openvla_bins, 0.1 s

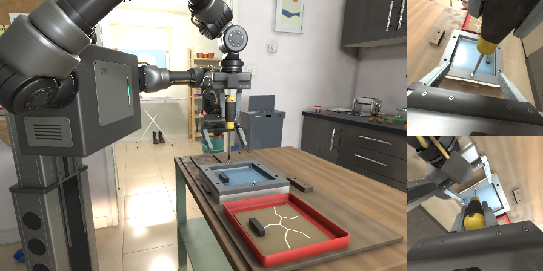R 81 -69 724, 0 97 23, 100 0 1, 32. L 77 32 768, 23 78 -59, -96 7 -28, 110. Base. Camera 1216, 0 -97 -23

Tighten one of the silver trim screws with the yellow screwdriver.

128 128 128 128 128 128 1 128 128 128 128 128 128 255 128 128 128
